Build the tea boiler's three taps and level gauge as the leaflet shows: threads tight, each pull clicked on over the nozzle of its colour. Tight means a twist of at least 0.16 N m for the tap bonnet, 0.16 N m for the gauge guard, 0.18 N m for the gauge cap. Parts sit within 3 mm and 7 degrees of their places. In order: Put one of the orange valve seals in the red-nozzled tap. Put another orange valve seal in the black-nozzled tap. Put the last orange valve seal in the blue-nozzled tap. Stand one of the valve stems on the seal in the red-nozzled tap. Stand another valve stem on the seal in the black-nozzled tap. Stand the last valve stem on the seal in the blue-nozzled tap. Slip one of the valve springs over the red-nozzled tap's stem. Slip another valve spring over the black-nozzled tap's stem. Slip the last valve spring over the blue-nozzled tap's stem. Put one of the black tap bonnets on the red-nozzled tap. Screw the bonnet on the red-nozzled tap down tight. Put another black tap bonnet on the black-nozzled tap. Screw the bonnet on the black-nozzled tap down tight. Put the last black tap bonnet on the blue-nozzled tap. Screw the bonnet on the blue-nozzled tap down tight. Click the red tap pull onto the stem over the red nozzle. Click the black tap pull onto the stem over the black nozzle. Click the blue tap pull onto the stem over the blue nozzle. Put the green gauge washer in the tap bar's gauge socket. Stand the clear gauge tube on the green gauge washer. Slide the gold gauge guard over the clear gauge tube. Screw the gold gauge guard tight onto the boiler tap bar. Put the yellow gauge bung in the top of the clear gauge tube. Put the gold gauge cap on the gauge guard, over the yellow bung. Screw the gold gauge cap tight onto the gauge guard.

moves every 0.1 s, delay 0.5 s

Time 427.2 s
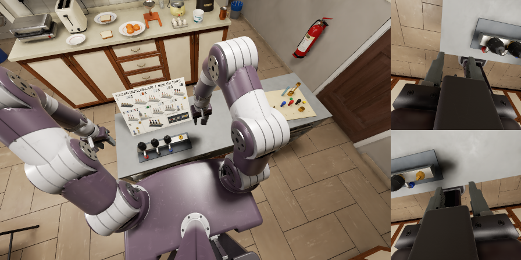C562 R507670353500600500596500527049e521553320 L392669318500600500596500527044e413549293

R502500499500500500503 B500453500
B500448500
R502499500500500501497 B500444500
R502499500 B501441500
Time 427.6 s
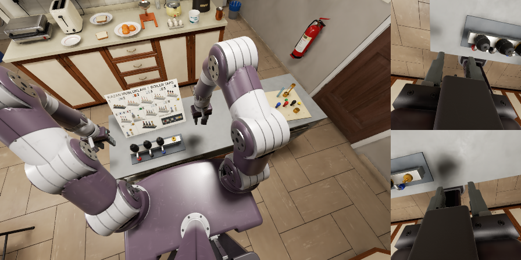C562 R507671353500600500596500527046e520553320 L392668318500600500596500527044e412549293

B501438500
B500435501
B500432501
B501430500
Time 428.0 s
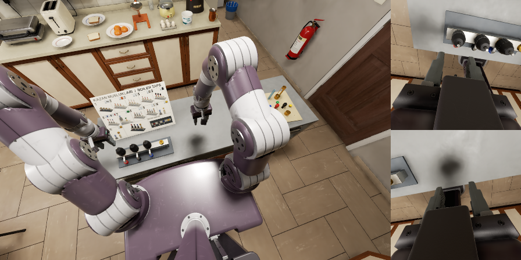C562 R507671353500600500596500527049e520553320 L392668318500600500596500527044e413549293

R502499499500500500503 B501429500
B500428501
R500500500500500500497 B500427501
B501427500
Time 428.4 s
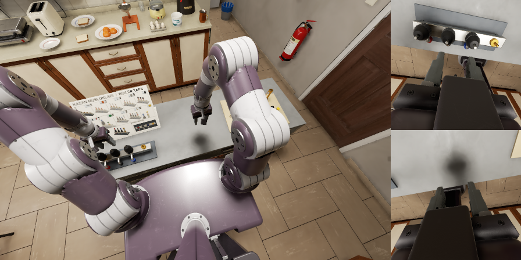C562 R506671353500600500596500527046e520553319 L392669317500600500596500527044e412549292

R501499499501500500497 B501427500
B501428500
R501499499500500500500 B500428500
B500430501
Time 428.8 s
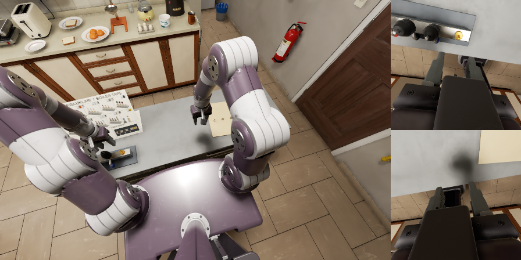C562 R506670353500600500596500527049e520553320 L392668317500600500596500527044e412549292

B501432501
B501435500
B500437500
B500441500
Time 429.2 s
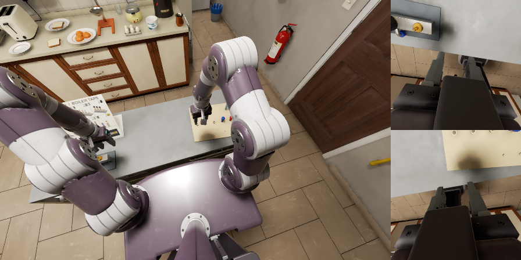C562 R506671353500600501596500527044e519553319 L391668317500600500596500527044e411549293

B501445501
B501449501
B500453500
B500457500
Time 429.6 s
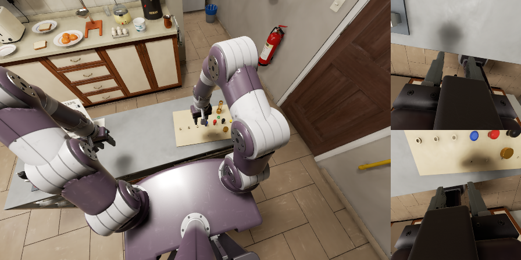C562 R506670353500600500596500527044e519553320 L391668317500600500596500527044e411549293

B500462500
B500467500
B500472500
B500478500
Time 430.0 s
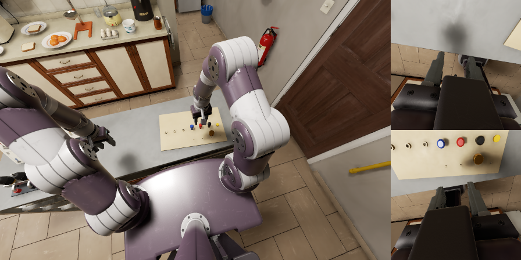C562 R506670353500600500596500527044e519553319 L391668317500600500596500527044e411549292

B500484500
B500489500
hold
hold
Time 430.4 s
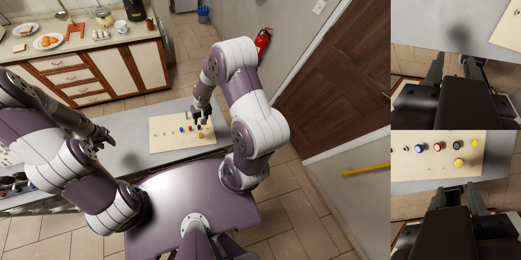C562 R506671353500600500596500527044e519553319 L391668317500600500596500527044e411549292

hold
hold
hold
hold
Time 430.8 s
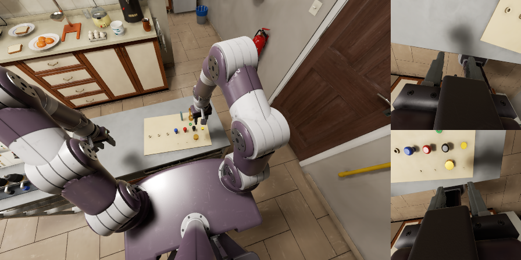C562 R506671353500600500596500527044e519553319 L391668317500600500596500527044e411549292

R499506502
R496513506
R493520510
R491525512
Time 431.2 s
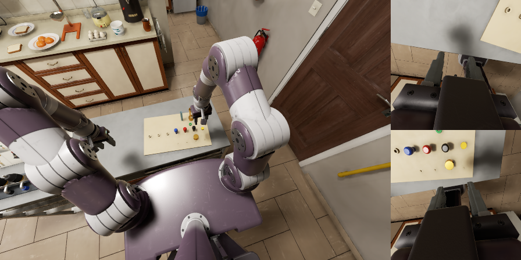C562 R507670353500600500596500527044e520553320 L392669318500600500596500527044e412549293

R491526512
R491526513
R491526512
R491526511
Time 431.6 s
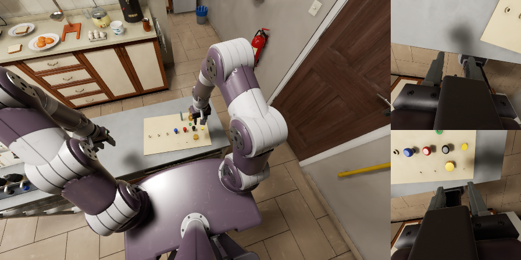C562 R505673354500600500596500527044e518556322 L391668318500600500596500527044e411549293

R493526510
R495527508
R498530505
R500531502
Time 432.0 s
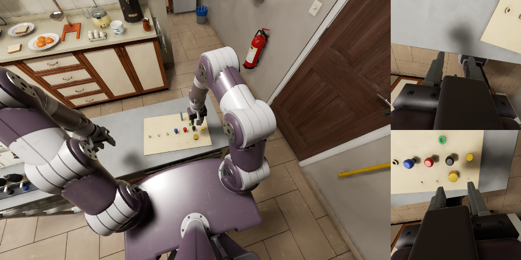C562 R501685360500600500596500527044e514566330 L392668317500600500596500527044e412549292

R501531500
R501530499
R501523499
R500515499
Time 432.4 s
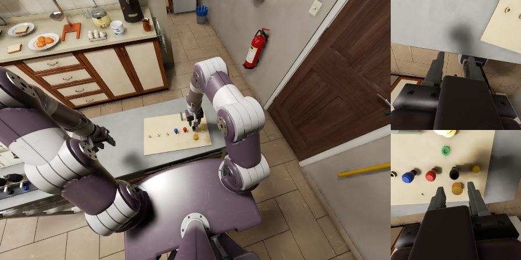C562 R498697365500600500596500527044e510577336 L392668317500600500596500527044e412549292

R500507499
hold
hold
R501499499500501500493
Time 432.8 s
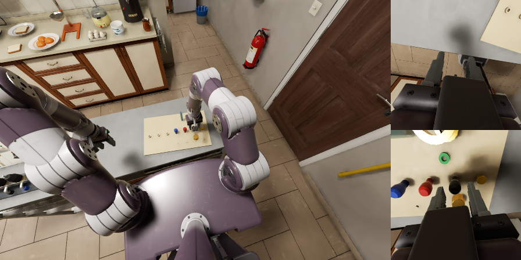C562 R498711365500600500596500527044e509590340 L392668317500600500596500527044e412549292

hold
R501500499500500500493
hold
R501499500500500500493
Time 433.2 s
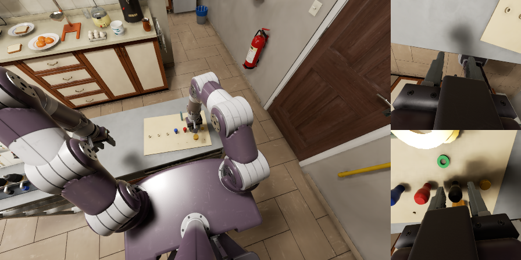C562 R497716365500600500596500527044e508594340 L392668317500600500596500527044e412549292

hold
R501499499500500500493
hold
hold
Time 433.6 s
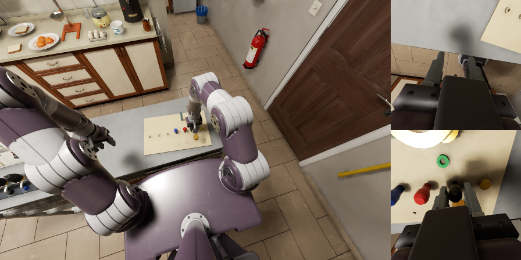C562 R498716365500600500596500527032e508594340 L392668317500600500596500527044e412549292

hold
R500493499500500500493 L509501503
R500486499500500500504 L517503508
R501479500 L525504513
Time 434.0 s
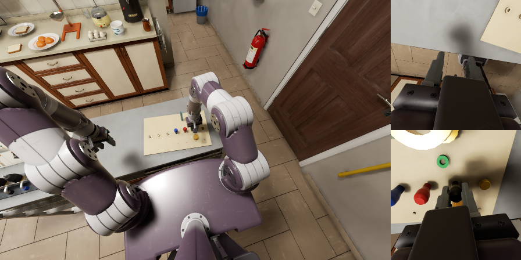C562 R498716365500600500596500527023e508594340 L392668317500600500596500527044e412549292

R501474499 L531506516
R501472499 L533507517
R500472500 L534507517
R502473499 L533507517
R504474498 L533508518
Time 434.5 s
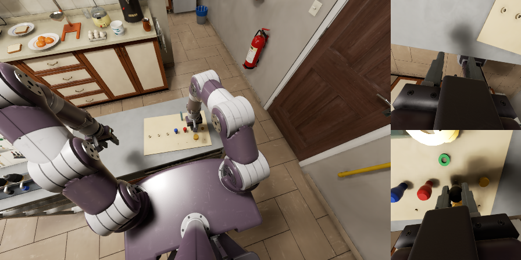C562 R498712365500600500596500527023e509591340 L396670320500600500596500528044e414549294

R509476496 L533508518
R513478494 L533508516
R516479493 L534509515
R517480493 L534510515501501499500
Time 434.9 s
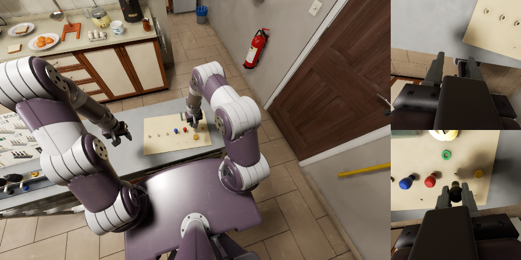C562 R497700365500600500596500527023e510581337 L410673328499600499596501527044e421551301

R518480492 L533511515
R518480492 L533510515
R518480492 L533510515
R519481493 L533510515
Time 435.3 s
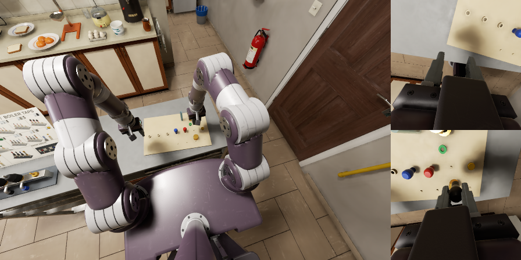C562 R501690363500600500596500527023e513571333 L424677335499600500596501527044e430555308

R520482493 L533510516
R520483494 L533510516
R521485496 L533510515
R523488498 L533510516
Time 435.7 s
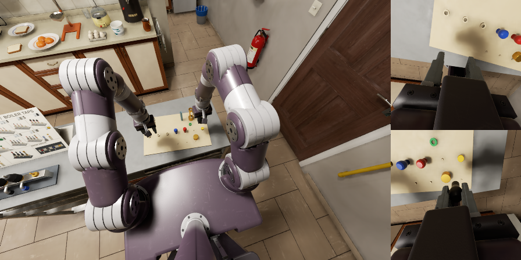C562 R509681360500600500596500527023e519563329 L439682342500600500596500527044e440560314

R525490499 L532511516
R526490500 L531512516
R526490500 L530514515
R525491499 L529517513
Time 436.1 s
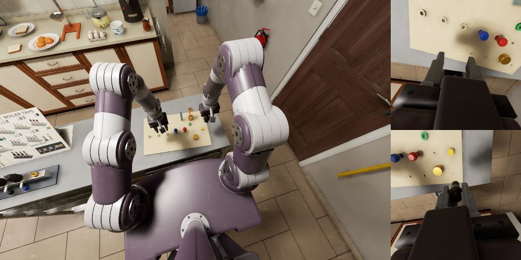C562 R518673358500600500596500527023e525556324 L453687349500600500596500527044e450566318

R525491499 L529519512
R524491500 L527519511
R519492500 L521515509
R513494499 L514511506
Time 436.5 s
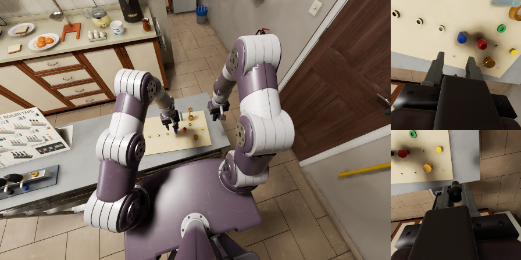C562 R529669358499600500596501527023e531552322 L467692356500600500596501527044e459573321

R506496499 L507505503
hold
R499499499
L499499499500500500500
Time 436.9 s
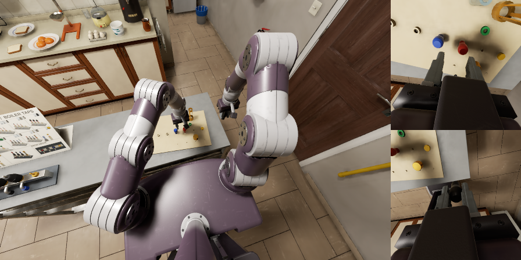C562 R539665358499600500596500527023e537550319 L479700361499600500596501527044e467584323

hold
hold
hold
hold
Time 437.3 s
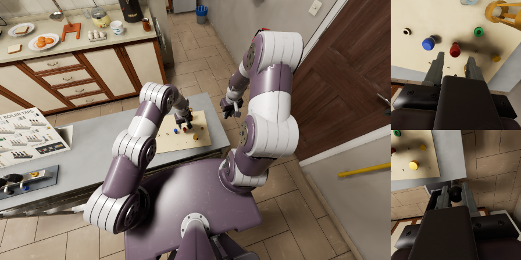C562 R542664358500600500596500527023e539549319 L482703363500600500596500527044e469589324

R498499498 L498499498
hold
hold
L499499499
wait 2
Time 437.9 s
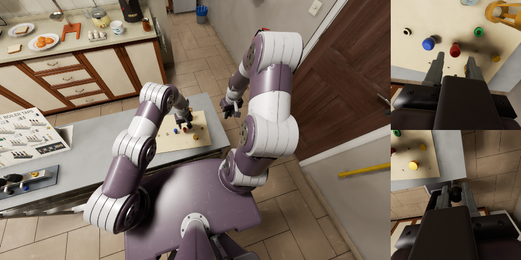C562 R542664358500600500596500527023e539549319 L482703363500600500596500527044e469589324

L499503499
L499508499
L499514498
L499517498
L499517499
L499517499
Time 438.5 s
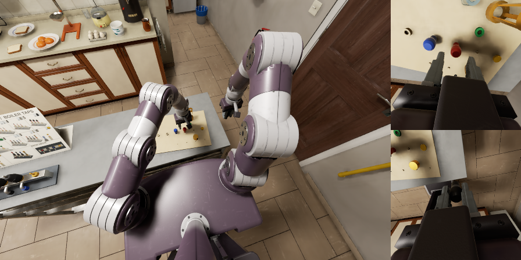C562 R542665358500600500596500527023e539549319 L481703363500600500596500527044e469589324

L499514499
L499509499
L500504499
hold
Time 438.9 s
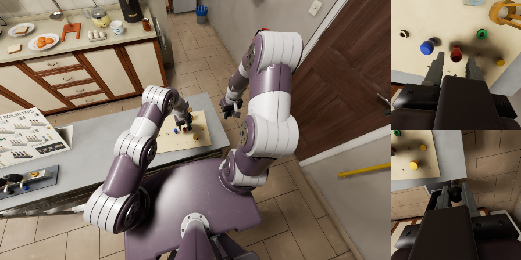C562 R542665358500600500596500527023e539549319 L481708363500600500596500527044e469594325

hold
L499499499500500500493
hold
L499499499500500500493
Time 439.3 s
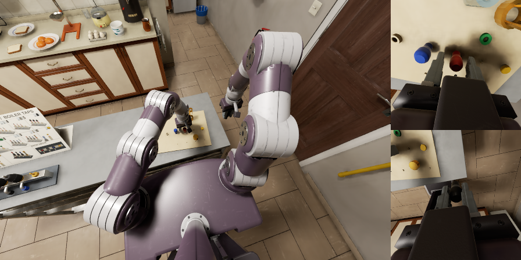C562 R542665358500600500596500527023e539549319 L481715363500600500596500527044e469599326

hold
L500499499501500500493
hold
L499499499500500500493
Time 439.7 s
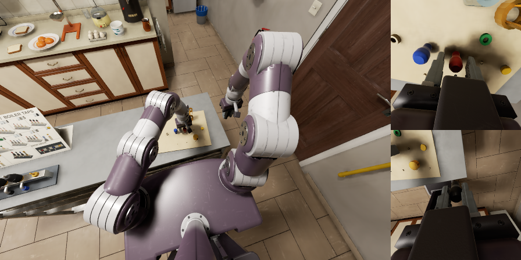C562 R542665358500600500596500527023e539549319 L481715363500600500596500527037e469600326

hold
L499499499500500500493
L499499498500500500504
hold
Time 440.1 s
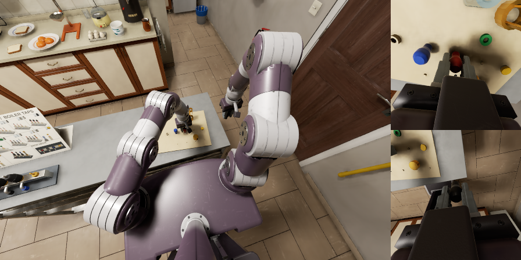C562 R542665358500600500596500527023e539549319 L481715363500600500596500527025e470600326

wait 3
L500488499
L500475498
L499463498
L498458498500500499500
L493458495
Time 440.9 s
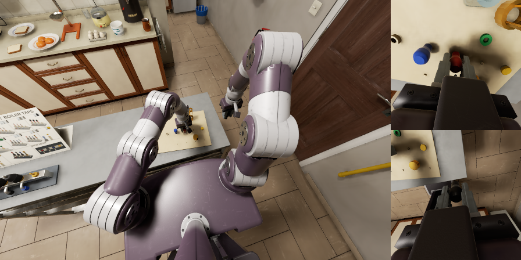C562 R542665358500600500596500527023e539549319 L481715363500600500596500527024e469600326

L487461490
L478467484
L471472478
L469474476
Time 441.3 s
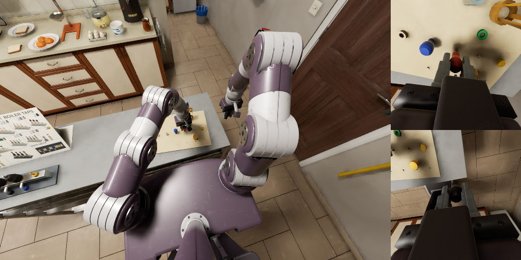C562 R542665358500600500596500527023e539549319 L481706362500600501596500527024e469591324

L469473476
L468473476
L468474475
L467478475
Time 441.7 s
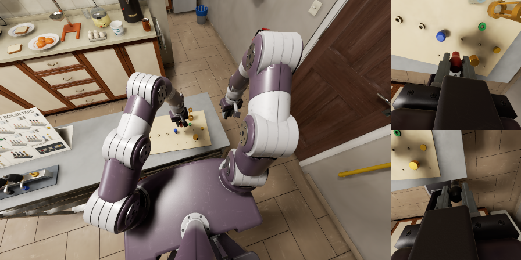C562 R542665358500600500596500527023e539549319 L476689359501600501596499527024e464574320

L465482475
L462487474
L461490473
L460492473
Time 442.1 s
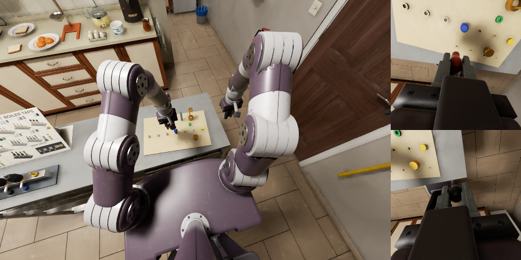C562 R542665358500600500596500527023e539549319 L463678349501600501596499527024e456560313

L462492474
L469493479
L479495486
R500499499 L489497493
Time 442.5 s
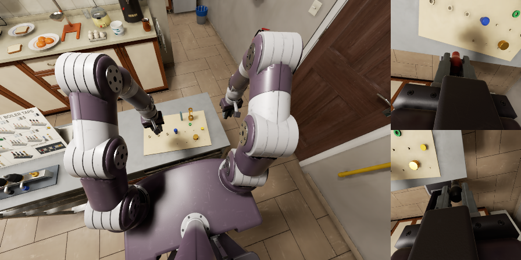C562 R542665358500600500596500527023e539549319 L448670339501600501596499527024e446551306

hold
hold
hold
hold
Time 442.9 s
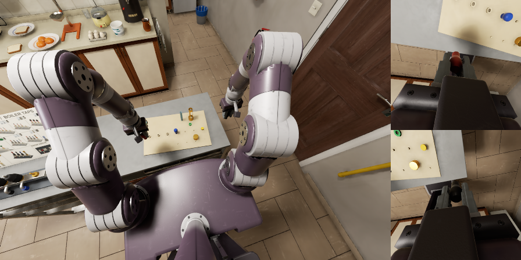C562 R542664358500600500596500527023e539549319 L432667328501600501596498527024e437546300

hold
B500501500
B500505500
B500511500
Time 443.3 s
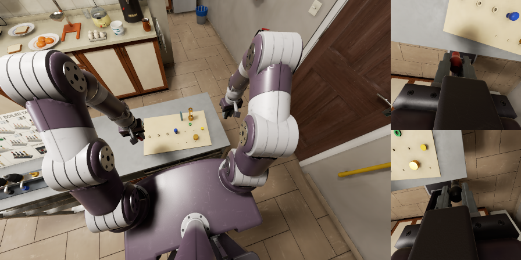C562 R542664358500600500596500527023e539549319 L430667327501600500596499527024e435546298

L498500498 B500517500
B500522500
B500527500
B499533500
B499538500
